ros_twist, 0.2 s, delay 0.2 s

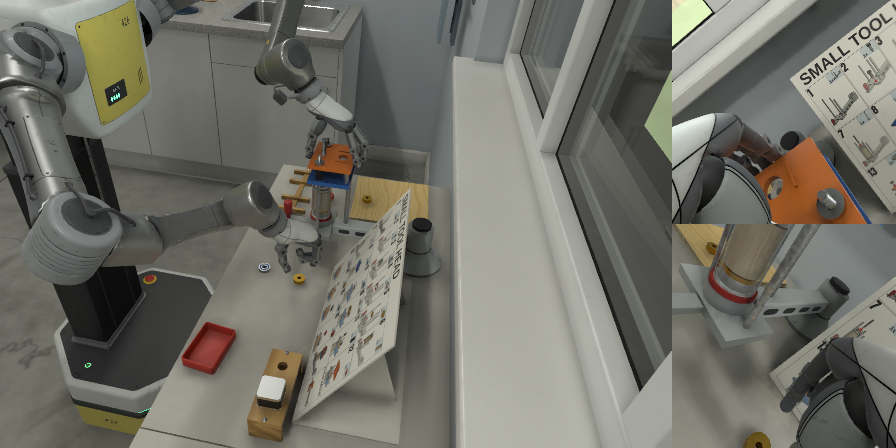R 581 -154 58, 0 0 -100, 86 50 0, 28, tips 14 20 134, 16 82 135, 7 47 80, -11 44 71. L 620 -9 264, 0 0 -100, -100 0 0, 101, tips 9 6 133, 25 -111 135, 6 -111 135, -12 -111 131. Base. Camera 779 -954 816, -12 78 -61, 98 19 5

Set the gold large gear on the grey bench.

right_twist: {linear: {x: 0.000, y: 0.000, z: 0.000}, angular: {x: 0.00, y: 0.00, z: 0.00}}
right_gripper: {position: 0.028}
right_thumb: {thumb_x: 0.000, thumb_y: 0.000, thumb_z: 0.000}
right_index: {index_x: 0.000, index_y: 0.000, index_z: 0.000}
right_middle: {middle_x: 0.000, middle_y: 0.000, middle_z: 0.000}
right_ring: {ring_x: 0.000, ring_y: 0.000, ring_z: 0.000}
left_twist: {linear: {x: 0.000, y: 0.000, z: 0.000}, angular: {x: 0.00, y: 0.00, z: 0.00}}
left_gripper: {position: 0.094}
left_thumb: {thumb_x: -0.001, thumb_y: 0.005, thumb_z: -0.001}
left_index: {index_x: 0.000, index_y: -0.018, index_z: -0.005}
left_middle: {middle_x: 0.000, middle_y: 0.017, middle_z: 0.000}
left_ring: {ring_x: 0.000, ring_y: 0.007, ring_z: 0.000}
cmd_vel: {linear: {x: 0.000, y: 0.000}, angular: {z: 0.00}}
